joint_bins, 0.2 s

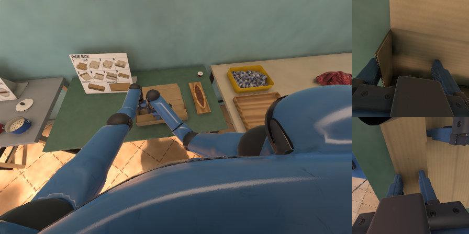R joints -23 20 87 0 -108 -57, 511 -26 70, 0 0 -100, 99 -16 0, 33. L joints -15 49 27 -1 -92 4, 590 84 20, -27 8 -96, -18 -98 -3, 93. Torso joints 693. Base. Camera 83 -20 800, 46 -15 -88, -31 -95 0

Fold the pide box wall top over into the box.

128 127 126 128 131 128 89 130 109 173 134 105 125 255 128 128 128 128
